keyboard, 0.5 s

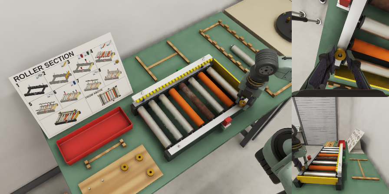R 386 873 541, 0 100 0, -79 0 61, 26. Base. Camera 1815, -1 84 55, 100 2 0

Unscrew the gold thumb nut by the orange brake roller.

> q55 x10
